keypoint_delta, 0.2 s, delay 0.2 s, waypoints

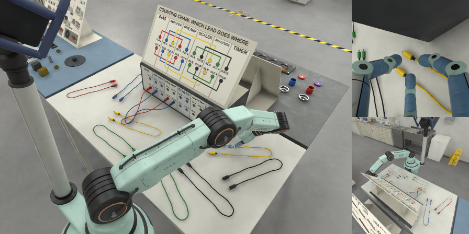R 231 866 696, -70 68 23, 65 73 -21, 30, tips 0 -23 147, 20 11 147, -20 12 147. Base. Camera 925, 0 72 69, 100 0 0

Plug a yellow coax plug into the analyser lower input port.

R503507504495494496501502496t500500499i500500500m500501500 B500500500
